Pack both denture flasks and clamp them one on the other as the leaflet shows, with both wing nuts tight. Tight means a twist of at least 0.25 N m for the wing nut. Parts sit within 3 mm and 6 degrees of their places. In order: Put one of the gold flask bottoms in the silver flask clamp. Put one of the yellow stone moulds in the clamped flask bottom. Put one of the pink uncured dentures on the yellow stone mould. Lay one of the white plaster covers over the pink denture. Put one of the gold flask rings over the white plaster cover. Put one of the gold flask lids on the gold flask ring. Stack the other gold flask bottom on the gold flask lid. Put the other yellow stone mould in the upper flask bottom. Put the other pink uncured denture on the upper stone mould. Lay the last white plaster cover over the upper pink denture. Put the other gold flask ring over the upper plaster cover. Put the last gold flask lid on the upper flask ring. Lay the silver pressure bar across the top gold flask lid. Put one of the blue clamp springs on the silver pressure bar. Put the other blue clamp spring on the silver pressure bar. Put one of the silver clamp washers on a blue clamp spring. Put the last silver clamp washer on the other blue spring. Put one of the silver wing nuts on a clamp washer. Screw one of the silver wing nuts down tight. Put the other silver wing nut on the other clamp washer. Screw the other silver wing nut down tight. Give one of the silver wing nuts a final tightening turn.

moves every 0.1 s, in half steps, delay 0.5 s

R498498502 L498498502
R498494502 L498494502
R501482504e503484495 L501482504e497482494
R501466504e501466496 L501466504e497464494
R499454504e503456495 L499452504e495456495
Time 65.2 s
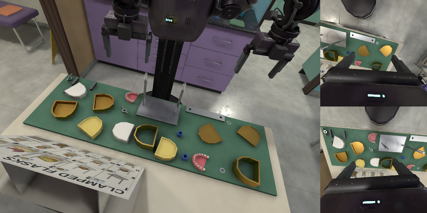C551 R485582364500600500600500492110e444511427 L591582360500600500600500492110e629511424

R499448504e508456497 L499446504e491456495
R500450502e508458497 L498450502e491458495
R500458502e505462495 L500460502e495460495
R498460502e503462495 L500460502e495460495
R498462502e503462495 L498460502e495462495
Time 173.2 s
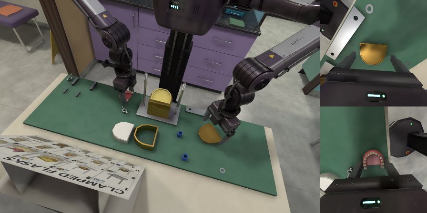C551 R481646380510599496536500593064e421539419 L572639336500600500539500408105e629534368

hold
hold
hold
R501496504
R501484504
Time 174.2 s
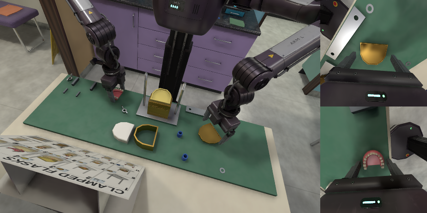C551 R470646382510599496536500593078e416540428 L572639336500600500539500408105e629534368

R500494502495438503500e504500493
R501496504497442503500
R500496502499464502500
R500498502498488500505
hold
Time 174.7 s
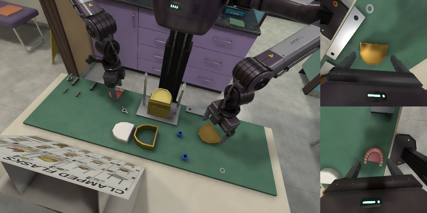C551 R470641381509600496502503600078e416537429 L572639336500600500539500408105e629534368

R500498502500502500500
hold
hold
R500498502499472502503
R500496502497446503500
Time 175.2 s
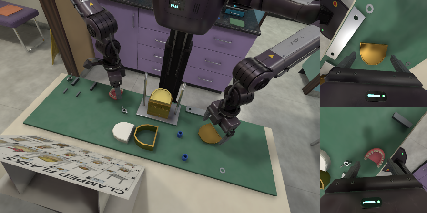C551 R470640382508600497468506595083e416536428 L572639336500600500539500408105e629534368

R500494502497438503494
R500494502497438503500
R500496502497438503500e501504496
R500496502497438503504
R499496502497438505500
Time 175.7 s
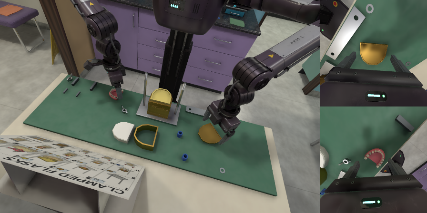C551 R470640382507600497455506589086e417536427 L572639336500600500539500408105e629534368

R500496502497438505500
R500496502497438503500
R501496504499438502500
R501496504499438502500e504506493
R500496502499438502500
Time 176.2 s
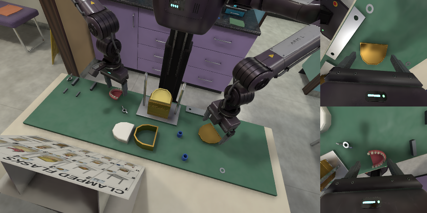C551 R470639382506600498412506548080e417535426 L572639336500600500539500408105e629534368

R499496502499438502500
R500496502499438502500
R500496502499438502500
R500496502499438502500
R500496502500438502500e501508496
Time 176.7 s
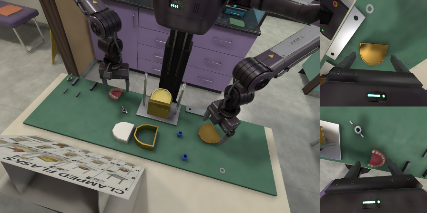C551 R470638382504600499401503489080e418534425 L572639336500600500539500408105e629534368

R500498502500438502500
R500498502500442502500
R500496500499450502500
R500496500499464502500
R500498502500478500500
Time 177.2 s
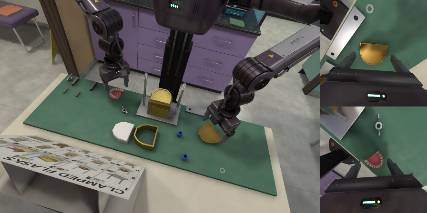C551 R470637382501600500425501434080e419532424 L572639336500600500539500408105e629534368

R501504504500490500500
R499508502500498500500
R500506502
R500502502
hold
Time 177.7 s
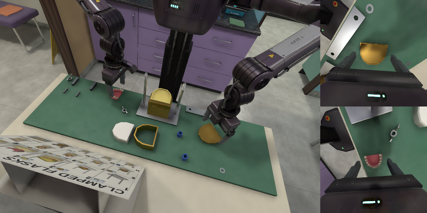C551 R470637381500600500462500408080e420533423 L572639336500600500539500408105e629534368

hold
R500506502
R500514502500498500500
R503524503500496500500
R503530503500496500500
R502526501e501524494
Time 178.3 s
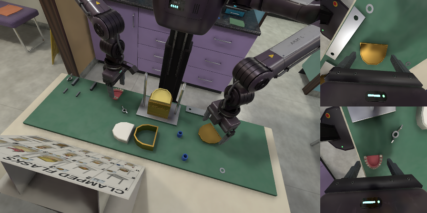C551 R470638381500600500464500407080e420533422 L572639336500600500539500408105e629534368

R500518502500498500469e501526496
Re498516500
R500500502
hold
hold
